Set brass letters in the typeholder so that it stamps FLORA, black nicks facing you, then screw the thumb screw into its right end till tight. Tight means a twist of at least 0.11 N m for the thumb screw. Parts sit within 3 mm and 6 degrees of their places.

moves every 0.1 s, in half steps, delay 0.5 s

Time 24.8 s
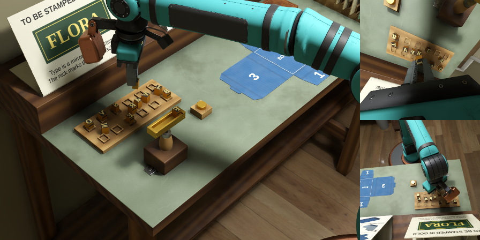C544 R474738526500600500488500401016

R540472447500612500500
R542474446500612500500
R541478445497612499500
R541482445497612499500
R542488442498610501500
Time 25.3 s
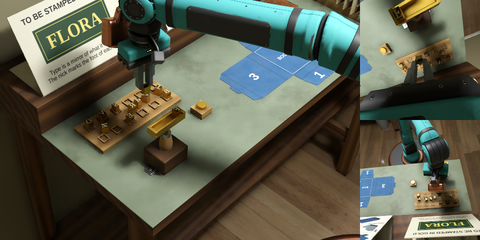C544 R483732514499600500416500446016

R544492441500604500500
R541498445500576500500
R534500454499544498500
R522502471
hold
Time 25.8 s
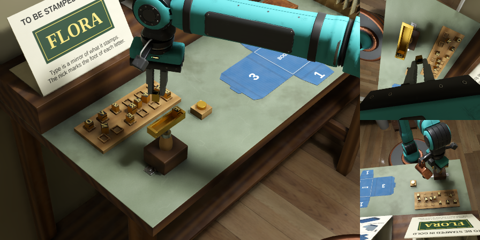C544 R491727503499600500403499523016

R505498496500502500500
hold
hold
hold
hold
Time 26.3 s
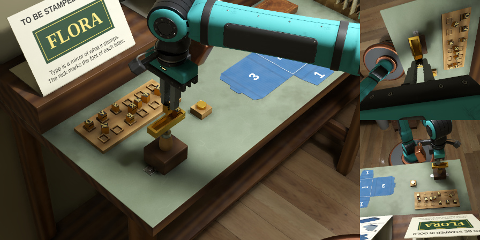C544 R498727493500600500426500567016

hold
R503498501
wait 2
R503502501498502501500
R503506501
R503512501
R503518501
R502520499
R502520499
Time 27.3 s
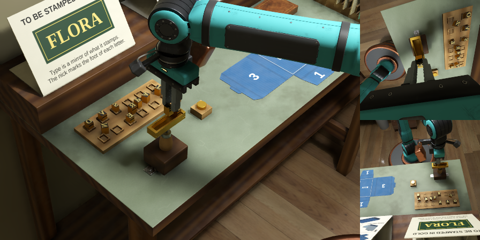C544 R498727493500600500426500568016

R502518499
R503516501
R503514501
R503510501
R503506501
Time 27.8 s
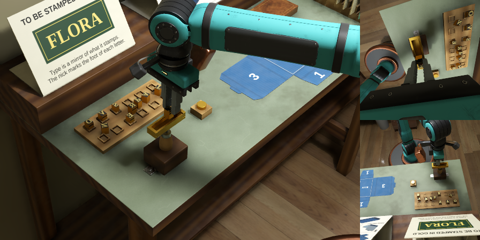C544 R499730493500600500427500568016

hold
hold
R503502501500500500514
R502502499500500500509
hold
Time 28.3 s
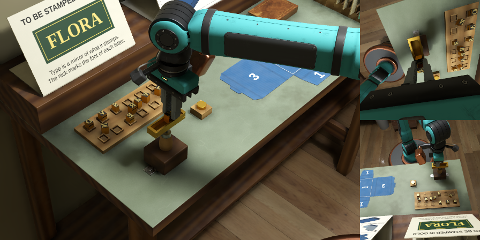C544 R499734493500600500427500568016

R502498499
R502484499
R503462501
R482452508
R449460518
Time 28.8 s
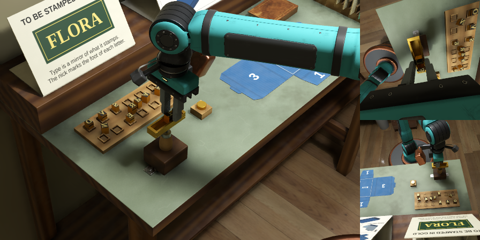C544 R499734493499600499427500568025

R414484529
R393512534
R387532537
R387544537500498500500
R388550539
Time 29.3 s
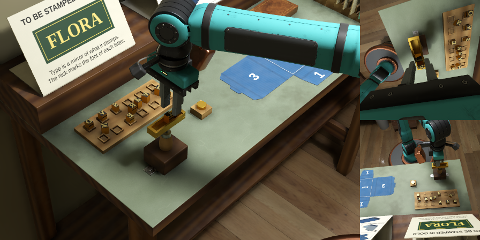C544 R498729494499600499427500568025

R390554538
R390554538
R392556537
R403560532
R422566526
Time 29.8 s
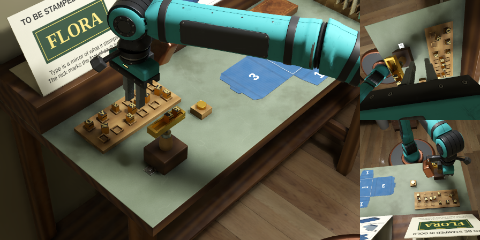C544 R476733501500600499427501568025

R446562517
R472552510
R489534505
R498518501
hold
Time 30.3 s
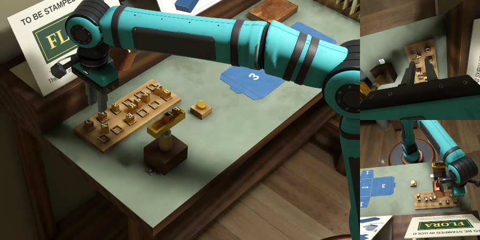C544 R455744508500600499426501568025

hold
hold
hold
R501508502
R501518502
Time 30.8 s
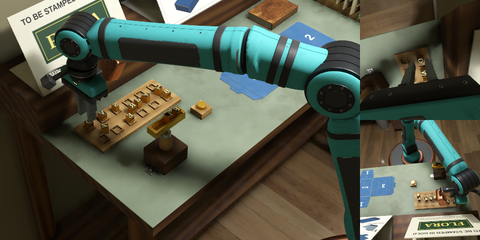C544 R448754510500600499426500568025

R501526502
R501528502
R500522500503500501500
R502516499
R502508499
R502502499500500500500
hold
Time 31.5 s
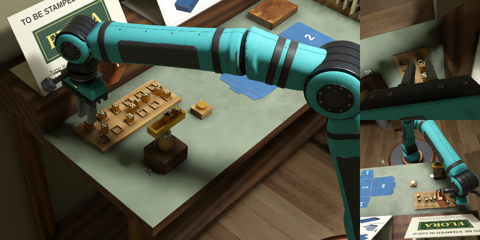C544 R448756511500600499426500568025

R502498499500500500475
hold
hold
hold
hold
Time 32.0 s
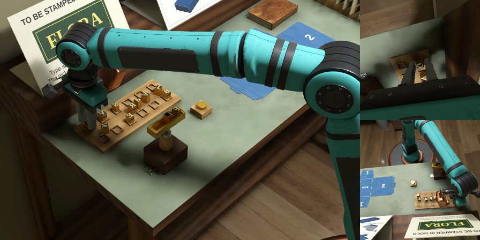C544 R448761511500600500426499568025

hold
R503478501
R503454501
R508422499
R516400493
R538392481
R561398471
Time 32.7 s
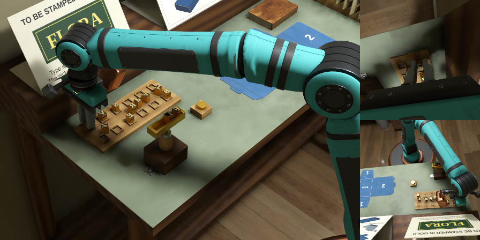C544 R448761511500600500426500568016

R587414459
R603428452
R610438447
R614444445
R615450445
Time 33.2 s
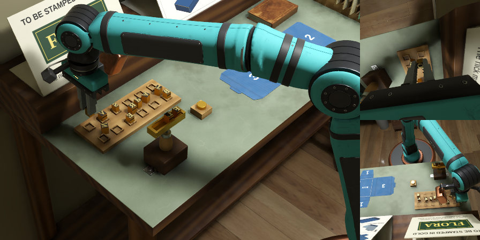C544 R449749510500600500426499568016

R615458445
R608472448
R598486455
R576496464
R555500476
